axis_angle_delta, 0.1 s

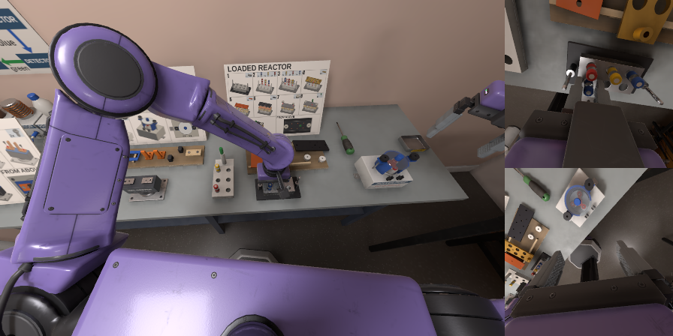R 424 -453 311, 0 0 -100, -50 -87 0, 94. L 389 -34 60, 0 0 -100, 15 -99 0, 25. Base. Head 5 59. Camera 118 6 620, 52 5 -85, 9 -100 0

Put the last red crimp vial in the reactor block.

left position: 0.0 0.1 1.1; rotation: 0.81 -0.52 0.28 0.1; gripper: 3.1
base: 0.0 0.0 0.0
